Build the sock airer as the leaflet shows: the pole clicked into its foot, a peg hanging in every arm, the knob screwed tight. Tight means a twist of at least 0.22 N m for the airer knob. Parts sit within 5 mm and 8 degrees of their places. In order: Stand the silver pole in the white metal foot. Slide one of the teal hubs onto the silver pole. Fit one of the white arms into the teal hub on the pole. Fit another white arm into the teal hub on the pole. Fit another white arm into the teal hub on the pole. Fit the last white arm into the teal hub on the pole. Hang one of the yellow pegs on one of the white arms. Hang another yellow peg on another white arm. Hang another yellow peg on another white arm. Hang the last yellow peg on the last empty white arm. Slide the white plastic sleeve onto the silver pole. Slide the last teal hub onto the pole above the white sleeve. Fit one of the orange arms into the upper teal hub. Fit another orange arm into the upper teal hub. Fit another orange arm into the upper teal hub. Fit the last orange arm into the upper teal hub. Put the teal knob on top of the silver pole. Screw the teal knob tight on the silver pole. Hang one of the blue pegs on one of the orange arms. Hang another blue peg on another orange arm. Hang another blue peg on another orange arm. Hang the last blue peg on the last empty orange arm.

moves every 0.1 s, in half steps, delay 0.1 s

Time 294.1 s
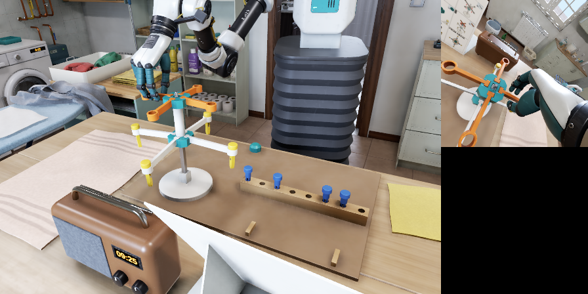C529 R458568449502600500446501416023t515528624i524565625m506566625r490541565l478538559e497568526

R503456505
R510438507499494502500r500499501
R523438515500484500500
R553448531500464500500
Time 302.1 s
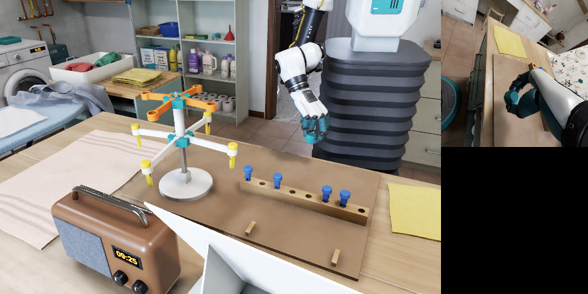C529 R565612466499600500551501414030t515524624i524568626m506569625r490542556l478542551e569594556

hold
hold
hold
hold
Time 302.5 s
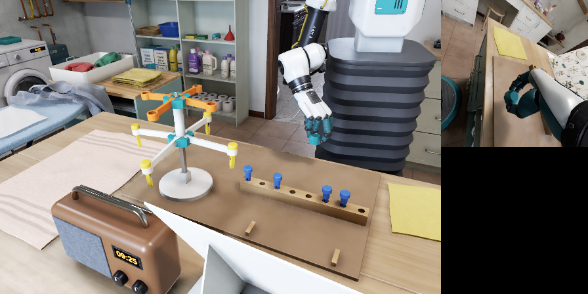C529 R564612467500600500551500414030t515524624i524568626m506569625r490542556l478542551e569594556

hold
hold
hold
hold
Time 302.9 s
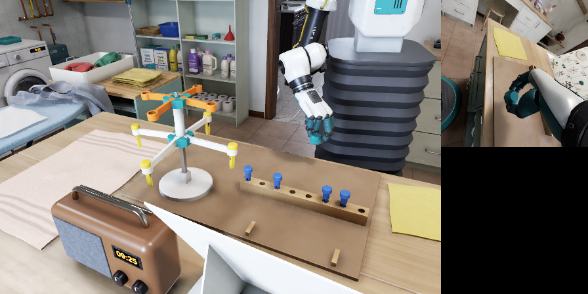C529 R565612466500600500552500414030t515524624i524568626m506569625r490542556l478542551e570594556

hold
R499496498
R487484494
R468470488
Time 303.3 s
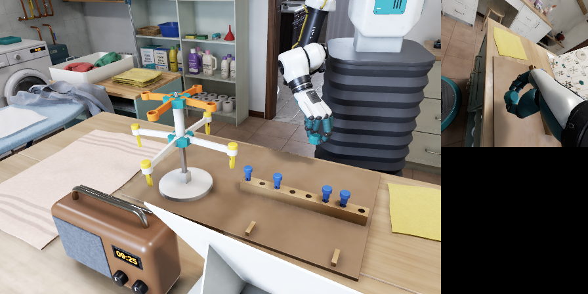C529 R564612466500600500552500414030t515524624i524568626m506569625r490542556l478542551e567593556

R443454483
R423442479
R411432475
R412432473
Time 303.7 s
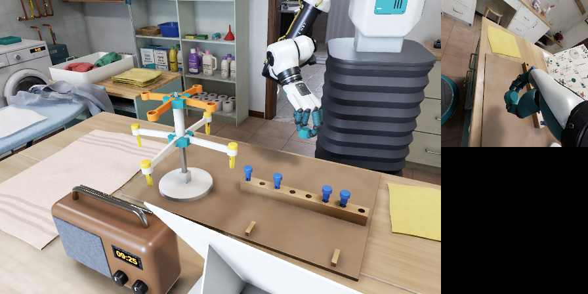C529 R551602463499600500552500414030t515524624i524568626m506569625r489542556l478542551e536579556

R408428472500502500500
R402424472
R397418473
R395414474
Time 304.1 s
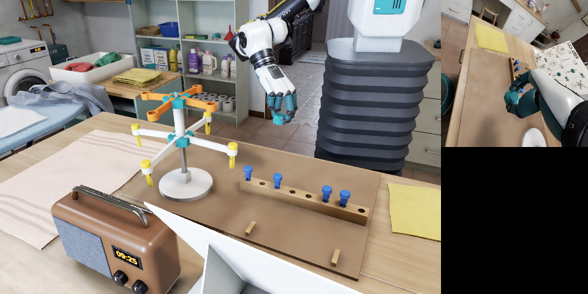C529 R531588458500600501551501414030t515524624i524568626m506569625r489542556l478542551e514554554

R395416474500502500500
R394422470
R393426467
R394430470
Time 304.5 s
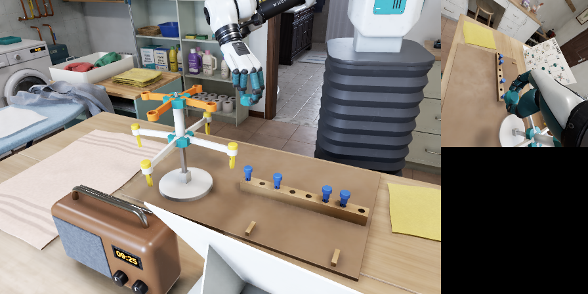C529 R508571453500600500550500413030t515524624i524568626m506569625r490542556l478542551e511548543

R396434470
R398438471501502502500
R406446473
R417456477
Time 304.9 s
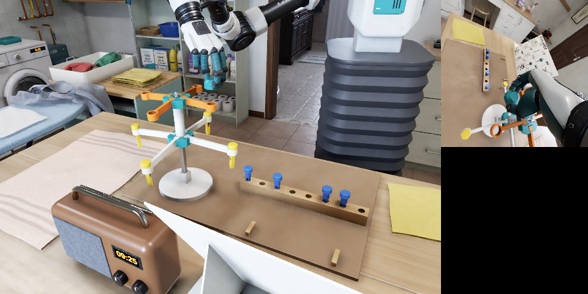C529 R486558447500600500549500413029t515524624i524567626m506569625r489542556l478542551e513544521

R428468482
R442484484
R458506487
R478524491
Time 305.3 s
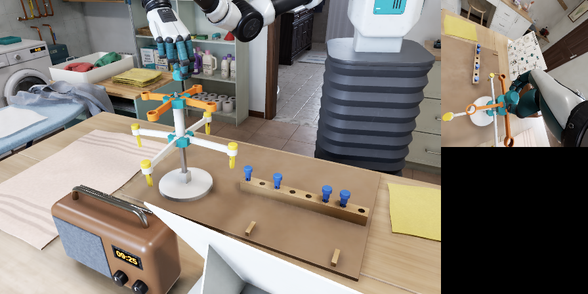C529 R471553443501600500549500413029t515524624i524567626m506570625r489542556l478542551e516532505

R494532498
R502526501501500502500
R505512504
hold
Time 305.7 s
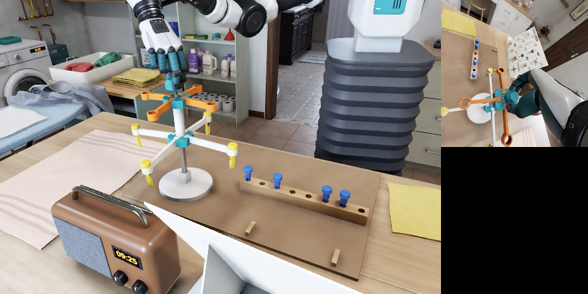C529 R469559442500600501550501413029t515524624i524567626m506570625r489542556l478542551e517532504

hold
hold
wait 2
R506496506
R508496507
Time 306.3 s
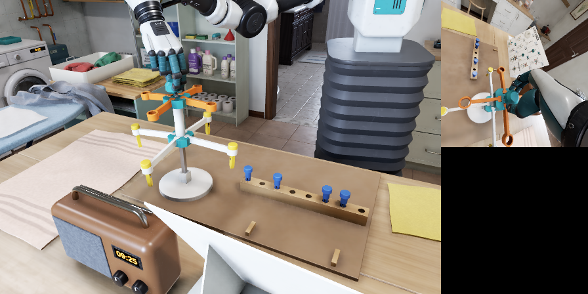C529 R469559442500600501550501413029t515524624i524567626m506570625r490542556l478542551e517533504

hold
hold
hold
R506496502
R508500502
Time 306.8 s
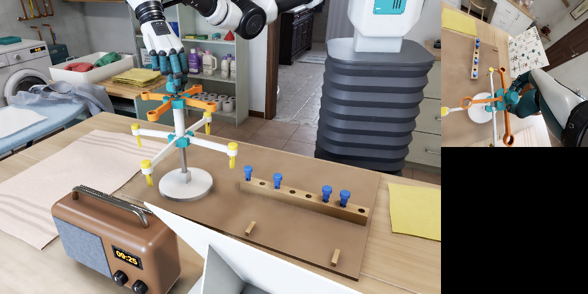C529 R469559442500600501550501413029t515524624i524567626m506570625r489542556l478542551e516534505

R510504503498500499500t500517496i498490497m501492497r500501500
R508506502
R505506504
R505504504
